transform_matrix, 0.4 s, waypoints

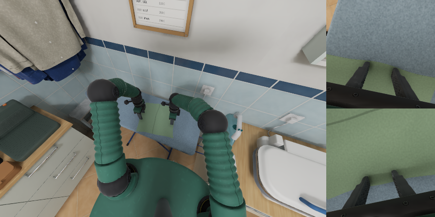R 521 85 895, 0 0 -100, 99 12 0, 53. L 489 335 895, 0 -1 -100, 99 13 -1, 53. Camera 104 26 1657, 54 18 -82, 31 -95 0
right matrix: -0.124 0.992 -0.003 0.521 0.992 0.124 -0.003 0.085 -0.003 -0.003 -1.000 0.895; gripper: 0.053
left matrix: -0.131 0.991 -0.005 0.489 0.991 0.131 -0.006 0.335 -0.005 -0.006 -1.000 0.895; gripper: 0.053

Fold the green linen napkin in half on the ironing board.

right matrix: -0.124 0.992 -0.005 0.521 0.992 0.124 -0.005 0.084 -0.004 -0.006 -1.000 0.890; gripper: 0.032
left matrix: -0.131 0.991 -0.002 0.489 0.991 0.131 -0.006 0.334 -0.006 -0.003 -1.000 0.890; gripper: 0.032
